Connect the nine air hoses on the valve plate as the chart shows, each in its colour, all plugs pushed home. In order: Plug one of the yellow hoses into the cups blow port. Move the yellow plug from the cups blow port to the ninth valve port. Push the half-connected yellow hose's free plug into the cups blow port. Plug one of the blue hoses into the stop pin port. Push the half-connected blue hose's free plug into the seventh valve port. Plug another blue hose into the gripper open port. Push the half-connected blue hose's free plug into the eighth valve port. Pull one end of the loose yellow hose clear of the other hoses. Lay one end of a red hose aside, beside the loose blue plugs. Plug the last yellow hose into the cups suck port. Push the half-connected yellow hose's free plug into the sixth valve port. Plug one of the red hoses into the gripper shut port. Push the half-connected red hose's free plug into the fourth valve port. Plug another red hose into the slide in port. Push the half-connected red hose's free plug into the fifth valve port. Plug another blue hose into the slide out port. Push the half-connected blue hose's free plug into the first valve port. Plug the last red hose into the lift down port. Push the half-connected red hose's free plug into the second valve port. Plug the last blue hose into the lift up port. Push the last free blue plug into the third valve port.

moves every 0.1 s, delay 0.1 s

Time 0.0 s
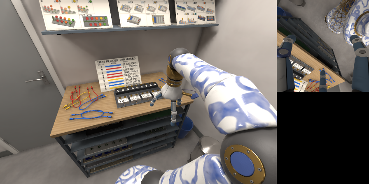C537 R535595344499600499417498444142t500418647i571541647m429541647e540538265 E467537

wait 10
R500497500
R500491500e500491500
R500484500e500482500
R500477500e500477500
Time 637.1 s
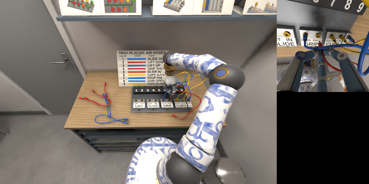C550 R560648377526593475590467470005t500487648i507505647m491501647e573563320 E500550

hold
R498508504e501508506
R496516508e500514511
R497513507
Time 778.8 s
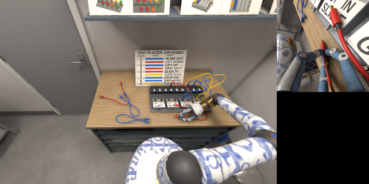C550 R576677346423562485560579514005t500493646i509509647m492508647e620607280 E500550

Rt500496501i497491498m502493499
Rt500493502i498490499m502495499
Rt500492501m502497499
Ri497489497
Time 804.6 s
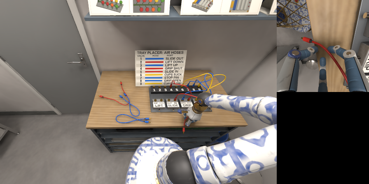C550 R583675336500600502555498584030t500477647i520511647m480511646e601560275 E500550

hold
hold
Rt500496500i491495501m509495501
R500500500
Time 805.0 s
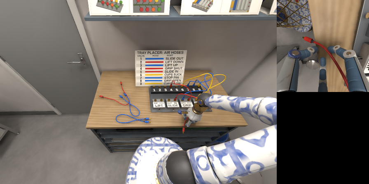C550 R583675336500600502555498584029t500477647i520511647m480511646e601560275 E500550

Rt500497500i490494500m509495501
Ri492495498m508495499
hold
hold
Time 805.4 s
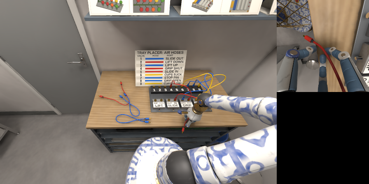C550 R583675336500600502555498584016t500473647i509505647m491505647e602560275 E500550

hold
Ri499500500
hold
hold
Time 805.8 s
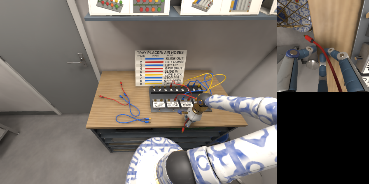C550 R583675336500600502555498584013t500474647i508504647m493504647e602560275 E500550

hold
R500500500497508503500e505506501
R500500500493516506500
R500500500492520508500
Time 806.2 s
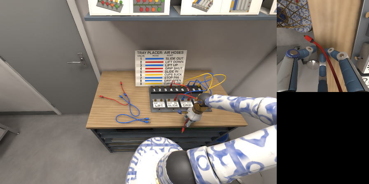C550 R583675336497600499561502579013t500474647i507504647m492504647e603562275 E500550

R500500500492520508500
R500499500493520508500e508512500
R500499501494519508500
R501500501494519509500
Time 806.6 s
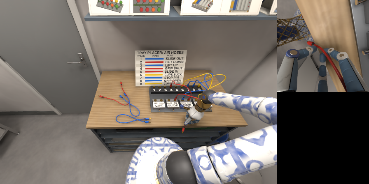C550 R584675336484598491580518557013t500474647i507504647m492504647e606566276 E500550

R501501500495518509500
R501500500497511506500
R500500500499504502500
hold
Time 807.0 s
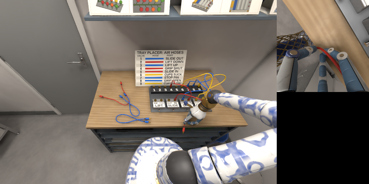C550 R584675336472595490587530539013t500474647i507504647m492504647e608569275 E500550

hold
hold
R497500506
R495500511
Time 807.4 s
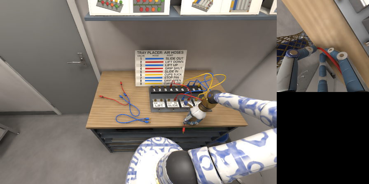C550 R584675336472596490587529538013t500474647i507504647m492504647e608569276 E500550

R496500509
hold
hold
hold
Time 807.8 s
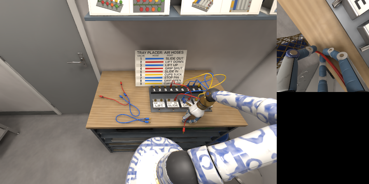C550 R583675339472596489587529538013t500474647i507504647m492504647e608570278 E500550

hold
Rt500506501
hold
Rt500507501
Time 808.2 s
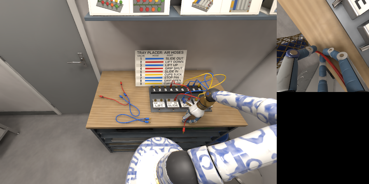C550 R583675339472596490587529539011t500476647i507504647m492504647e608569278 E500550

Rt500507499
hold
hold
hold
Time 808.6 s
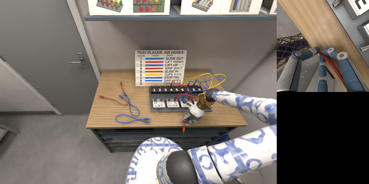C550 R583675339472596490587529539007t500483647i507504647m493504647e608569278 E500550

hold
hold
R501486500498498503500e502502496
R502472501497496506500e502500494
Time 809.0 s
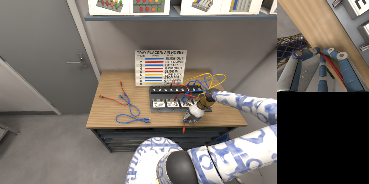C550 R583673339471595488587531539006t500484647i507504647m493504647e608570277 E500550

R500467502496495507500e501499496
R495468503496496508500
R490469503495497509500
R487469502495497510500
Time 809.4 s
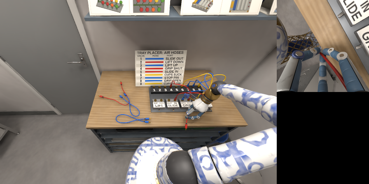C550 R581659340462591482580542542006t500484647i507504647m493504647e608569276 E500550

R484470502495497510500
R483472503495498509500e500503507
R485478503496499508500
R489484502497499506500
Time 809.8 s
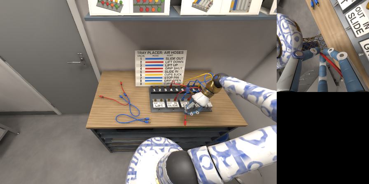C550 R574648340452584475573554541006t500484647i507504647m493504647e607569278 E500550

R493491501498499504500
R497497501
hold
hold
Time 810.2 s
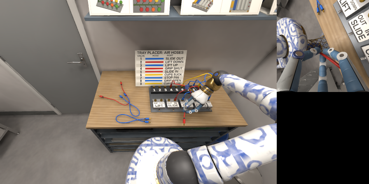C550 R572646341449582473571558541006t500484647i507504647m493504647e607569279 E500550

hold
hold
hold
hold
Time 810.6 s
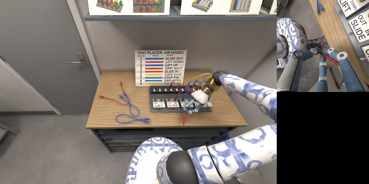C550 R572646341449582473571558541006t500484647i507504647m493504647e607569279 E500550

hold
hold
R482495496498495502500
R464489492495489505500
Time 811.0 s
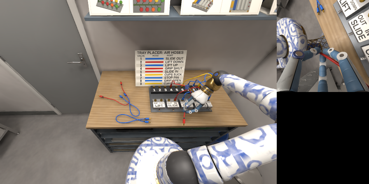C550 R569645340449581471569559542006t500484647i507504647m493504647e607569281 E500550

R457487491494486506500e495501519
R458488491494487508500e497506520
R459490492494490509500e498508520
R458492494494492509500e498509521
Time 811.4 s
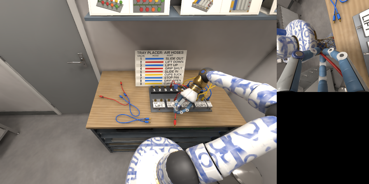C550 R551640336448572455554569548006t500484647i507504647m492504647e605570289 E500550

R457494496493497510500e498511520
R457495499493501511500e499513518
R457496502493505511500e500515517
R457497504492507511500e501517517
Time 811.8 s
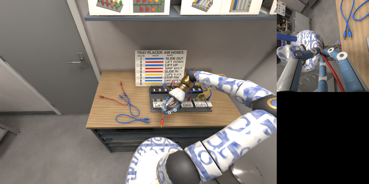C550 R532638335439560448543580541006t500484647i507504647m492504647e604575297 E500550

R458498505492509511500e501518516
R458498506492509510500e501518515
R457498506493510510500e501518513
R456498506493511510500e501518511
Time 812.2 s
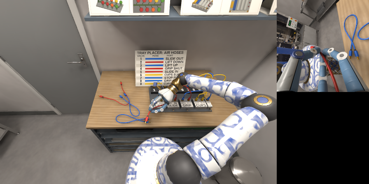C550 R514637337425544450535590527006t500484647i507504647m492505647e604582304 E500550

R459499506494512510500e502519509
R462500507495512509500e503519508
R471500507496511507500
R480500505497508506500
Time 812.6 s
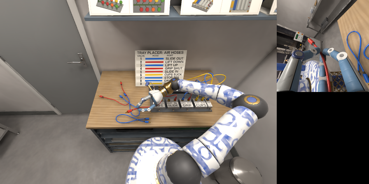C550 R498636340414530459527595515007t500484647i507504647m491505647e604589308 E500550

R489500502
hold
hold
hold
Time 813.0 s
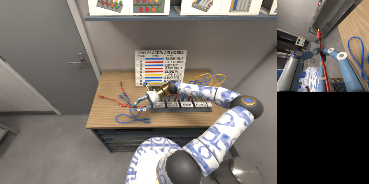C550 R495636341412527461524596513006t500484647i507504647m492505647e604591309 E500550

R501500501500501500500
hold
R500500500
hold
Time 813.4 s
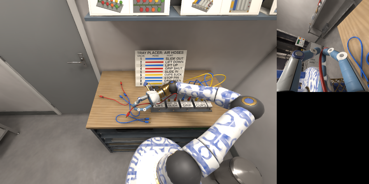C550 R495636341412527462524596512006t500484647i507504647m492504647e604591309 E500550

hold
hold
hold
hold
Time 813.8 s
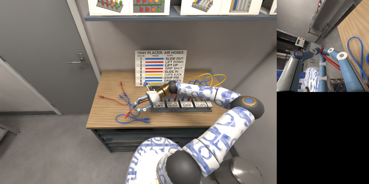C550 R495636341412527462524596512006t500484647i507504647m492504647e604591309 E500550

hold
hold
hold
hold
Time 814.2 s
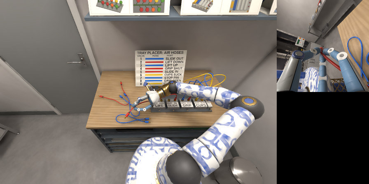C550 R495636341412527462524596512006t500484647i507504647m492504647e604591309 E500550

R498500498
R496500497
R495500497
R495500497
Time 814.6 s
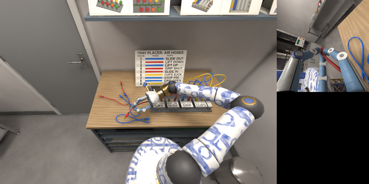C550 R494637340412527462524596512006t500484647i507504647m492504647e604591309 E500550

R495500497
R495500497501501500500
R495500497
R495499497
